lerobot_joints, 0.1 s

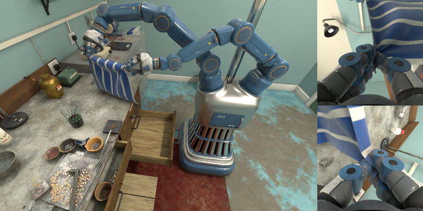R joints 77 25 -25 53 -124 -69 103, 135 -816 1013, 61 -36 -71, 61 -36 70, 0, tips 0 -4 116, 17 9 120, -18 6 119. L joints -77 70 -7 69 -12 -26 12, 221 -575 1001, 20 -98 -7, -1 7 -100, 0, tips 0 12 115, 17 -2 116, -17 -2 117. Torso joints 15. Camera 831 -347 1342, -72 -10 -69, -14 99 1
{"right_j1.pos": 76.8, "right_j2.pos": 24.6, "right_j3.pos": -25.2, "right_j4.pos": 53.4, "right_j5.pos": -124.3, "right_j6.pos": -69.1, "right_j7.pos": 102.5, "right_grip.pos": 0, "right_thumb_x.pos": 0.0, "right_thumb_y.pos": -4.2, "right_thumb_z.pos": 116.0, "right_index_x.pos": 17.3, "right_index_y.pos": 8.6, "right_index_z.pos": 119.9, "right_middle_x.pos": -18.1, "right_middle_y.pos": 6.5, "right_middle_z.pos": 118.9, "left_j1.pos": -76.6, "left_j2.pos": 69.8, "left_j3.pos": -6.8, "left_j4.pos": 69.5, "left_j5.pos": -11.9, "left_j6.pos": -26.3, "left_j7.pos": 12.0, "left_grip.pos": 0, "left_thumb_x.pos": 0.0, "left_thumb_y.pos": 12.0, "left_thumb_z.pos": 115.4, "left_index_x.pos": 17.2, "left_index_y.pos": -1.7, "left_index_z.pos": 116.5, "left_middle_x.pos": -17.2, "left_middle_y.pos": -1.9, "left_middle_z.pos": 116.6, "t1.pos": 14.8}

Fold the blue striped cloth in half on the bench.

{"right_j1.pos": 75.1, "right_j2.pos": 26.9, "right_j3.pos": -25.4, "right_j4.pos": 52.5, "right_j5.pos": -124.8, "right_j6.pos": -67.4, "right_j7.pos": 103.4, "right_grip.pos": 0, "right_thumb_x.pos": 0.0, "right_thumb_y.pos": 4.5, "right_thumb_z.pos": 110.8, "right_index_x.pos": 14.8, "right_index_y.pos": 2.3, "right_index_z.pos": 116.6, "right_middle_x.pos": -15.2, "right_middle_y.pos": 2.4, "right_middle_z.pos": 116.8, "left_j1.pos": -76.1, "left_j2.pos": 73.3, "left_j3.pos": -7.9, "left_j4.pos": 66.3, "left_j5.pos": -10.2, "left_j6.pos": -26.6, "left_j7.pos": 11.4, "left_grip.pos": 0, "left_thumb_x.pos": 0.0, "left_thumb_y.pos": 9.2, "left_thumb_z.pos": 114.2, "left_index_x.pos": 15.3, "left_index_y.pos": 0.7, "left_index_z.pos": 115.2, "left_middle_x.pos": -15.3, "left_middle_y.pos": 0.0, "left_middle_z.pos": 115.6, "t1.pos": 14.7}
